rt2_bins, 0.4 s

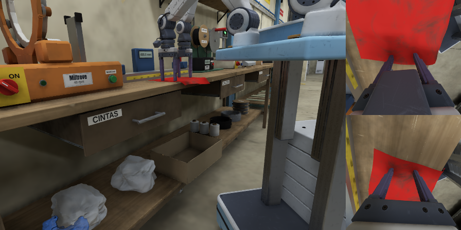R 471 -446 624, 0 0 -100, -80 59 0, 56. L 580 -299 624, 0 0 -100, -80 60 0, 56. Camera 715 662 707, -15 -95 -26, -99 16 -3

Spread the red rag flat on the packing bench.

0 129 128 128 128 128 129 77 129 128 128 128 130 129 76
